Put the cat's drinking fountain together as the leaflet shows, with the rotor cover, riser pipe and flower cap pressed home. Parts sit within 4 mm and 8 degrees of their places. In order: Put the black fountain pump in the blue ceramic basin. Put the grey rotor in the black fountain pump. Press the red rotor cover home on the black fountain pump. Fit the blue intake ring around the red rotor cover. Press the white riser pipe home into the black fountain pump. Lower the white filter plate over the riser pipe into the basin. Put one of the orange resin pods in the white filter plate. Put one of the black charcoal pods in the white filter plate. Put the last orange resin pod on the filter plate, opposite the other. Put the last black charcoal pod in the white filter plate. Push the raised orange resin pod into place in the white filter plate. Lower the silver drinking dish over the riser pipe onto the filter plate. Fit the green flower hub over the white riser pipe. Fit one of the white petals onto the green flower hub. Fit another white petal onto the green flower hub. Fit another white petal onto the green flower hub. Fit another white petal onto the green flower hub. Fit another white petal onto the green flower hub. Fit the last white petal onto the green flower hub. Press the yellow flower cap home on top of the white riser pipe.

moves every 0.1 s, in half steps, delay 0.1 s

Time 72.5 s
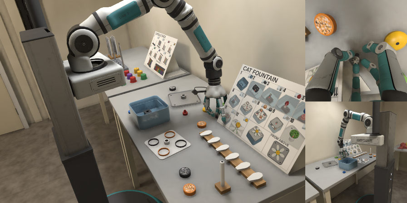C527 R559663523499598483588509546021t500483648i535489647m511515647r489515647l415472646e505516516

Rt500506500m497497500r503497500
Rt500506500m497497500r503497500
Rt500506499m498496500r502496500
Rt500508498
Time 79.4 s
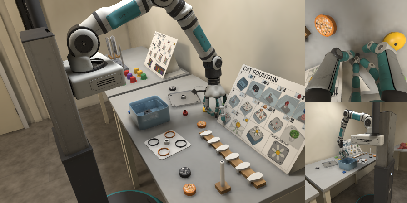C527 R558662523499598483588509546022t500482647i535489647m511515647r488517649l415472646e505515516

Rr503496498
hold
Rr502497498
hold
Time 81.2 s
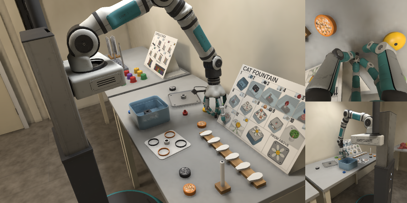C527 R558662523499598483588509546015t500484646i535489647m509513647r491512646l415472646e505515516

Rm498496498
R498494499t500502500
R498490499t500502500m499496498
R500486500
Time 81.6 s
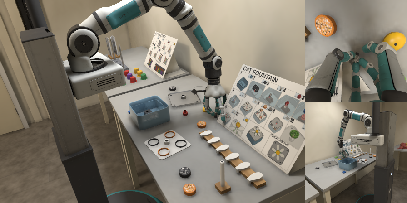C527 R558662523499598483588509546014t500483647i535489647m508512647r491512646l415472646e505515516

R497480501
R494472504
R489464507
R482456509
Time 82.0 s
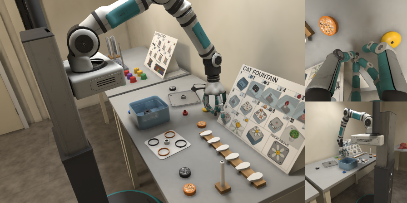C527 R557657524500599483588508546014t500483648i535489647m508511646r491512646l415472646e503510517

R475450513
R465452516
R462460515
R474476508
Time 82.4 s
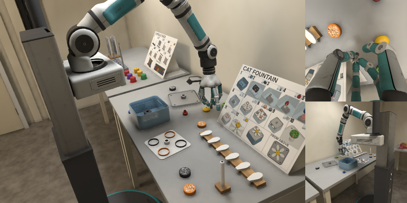C527 R552648527500599483588508546014t500483648i535489647m508511646r491512646l415472646e499502517

hold
hold
hold
Rt500500499m501501501l498500499
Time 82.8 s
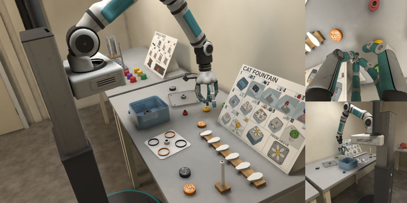C527 R549646528500598483588508546014t500483648i535489647m508511646r491512646l415472646e496499518

Rt500499499l505502502
Rm501501501l505502502
hold
Rt500501500l505501502
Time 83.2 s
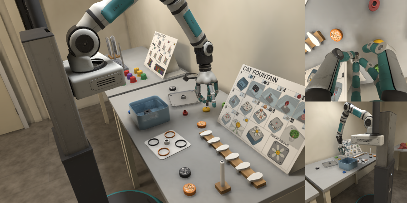C527 R549646528499598483588509546016t500483647i535489647m509512647r491512646l417473648e496499518

Rm499499499l505501501
Rl505501501
Rl505502501
Rl505502501
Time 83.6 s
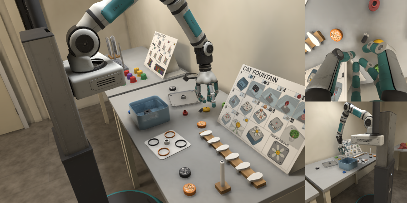C527 R549646528499598483588509546014t500483647i535489647m508511647r491512646l424475649e496499518

Rl505502501
Rl505502501
Rl505502501
Rl505502501
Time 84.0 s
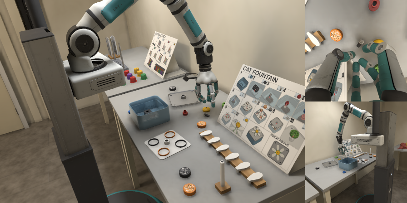C527 R549646528499598483588509546014t500483647i535489647m508511647r491512646l429477650e496499518

R498498499500504500500t500493500i496501500m506508500r495507500l491497496
R498500499501510496500i493502500l493498496
R496500499502518492500i490503500l498499496
R494502498503526490500i495502500l505502498
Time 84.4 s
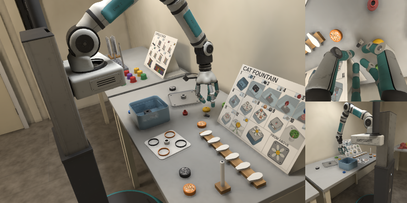C527 R549646528500599483591507541027t500478647i530490647m513517646r487517646l426476648e496499518

R494502500503532490500i494502500l508503499
R494502500504534489500l509503500
R494502500504534489500l510503500
R494502500504532489500l511503500
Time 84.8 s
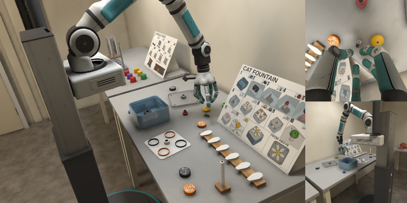C527 R548647529504599485598498518031t500477647i524492647m514519647r486519646l435479647e495498518

R494504500504532489500l511503500
R494504500504534489500l511503500
R494502500504534489500l511504500
R494502500504532489500l511504500
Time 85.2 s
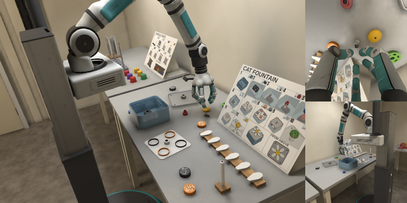C527 R547648529509599486599490493031t500477647i523493647m514519647r486519646l448483647e495497519

R496502501504532489500l511504500
R494504498504532489500l511504500
R494504498504534489500l512504500
R494502500504534489500l512504500
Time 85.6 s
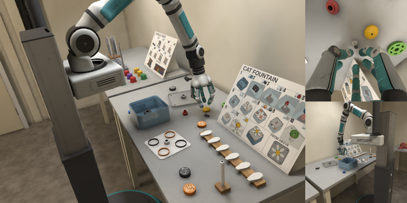C527 R546648529513598486594483472031t500477647i523493647m514519647r486519646l460487647e494497519

R494502500504534489500l512503500
R494504500504532489500l511503500
R494508500503530490500
R496514499502524492500
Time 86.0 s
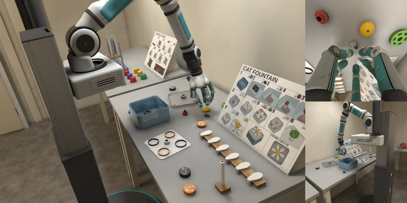C527 R545650529518597484582477448031t500477647i523493647m514519647r486519646l473491647e494497521

R498522499502514494500
R499530497501506496500
R499526497
hold
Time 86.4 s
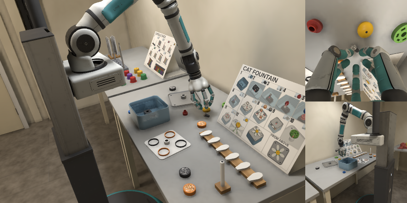C527 R545655530520597483574474438031t500477647i523493647m514519647r486519646l477492647e496502523

hold
R499498497
hold
R499502497
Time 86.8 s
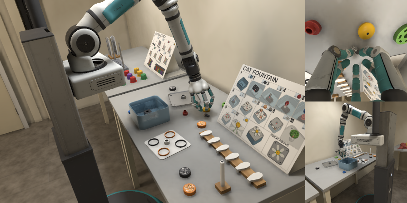C527 R545656530520596483574474439031t500477647i523493647m514519647r486519646l477492647e496502523

R499506497
R499514497
R499522497500502500500
R501522498
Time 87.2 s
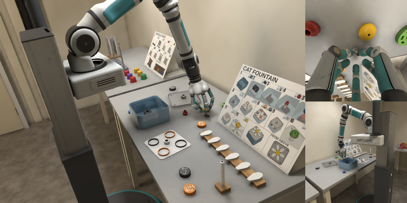C527 R545659529520597483574474438031t500477647i523493647m514519647r486519646l477492647e497505524

R501520498
R499518497
R499514497
R499510497
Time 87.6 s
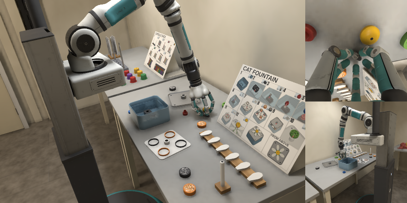C527 R545663529520596483574474438031t500477647i523493647m514519647r486519646l477492647e499508524

R499506497
hold
R499500497
hold
hold
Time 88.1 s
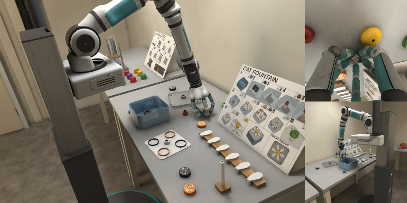C527 R545665529520596483574474438031t500477647i523493647m514519647r486519646l477492647e499509524

hold
Rt500504500i496501500m498497500r502498500l504501500
Rt500507500i493502500m496494500r504495500l507502500
Rt500510500i490503500m494492500r506492500l510503500
Rt500505500i494502500m497496500l506502500
Rt500506500i494502500m496495500l506502500
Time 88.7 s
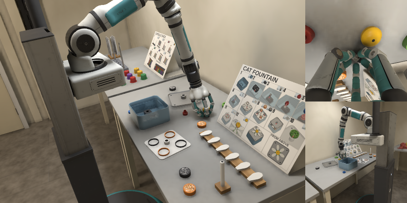C527 R545665529520596483574474438017t500485647i516495647m510514647r490514647l484495647e499509524

Rt500502499i497501498m498498499r501498499l503501498
Rt500505497i492502495m495494496r504495496l507503495
Rt500505496i491502494m494493494r506493494l509503494
Rt500505497
